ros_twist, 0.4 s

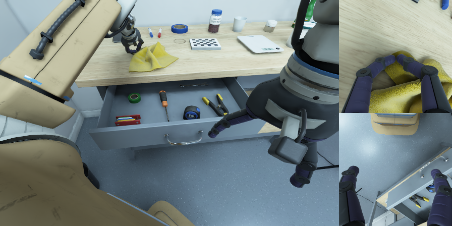R 284 12 258, 0 0 -100, 0 100 0, 126, tips 0 -74 146, 0 74 147. L 575 649 171, 49 43 -76, 86 -36 35, 1, tips 0 10 146, 0 -7 146. Camera 98 51 496, 53 42 -74, 62 -79 0

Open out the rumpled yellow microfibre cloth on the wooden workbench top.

right_twist: {linear: {x: 0.000, y: 0.000, z: 0.000}, angular: {x: 0.00, y: 0.00, z: 0.00}}
right_gripper: {position: 0.126}
right_thumb: {thumb_x: 0.000, thumb_y: 0.000, thumb_z: 0.000}
right_index: {index_x: 0.000, index_y: 0.000, index_z: 0.000}
left_twist: {linear: {x: -0.047, y: 0.097, z: 0.000}, angular: {x: -0.02, y: -0.01, z: 0.00}}
left_gripper: {position: 0.007}
left_thumb: {thumb_x: 0.000, thumb_y: 0.000, thumb_z: 0.000}
left_index: {index_x: 0.000, index_y: -0.003, index_z: 0.001}
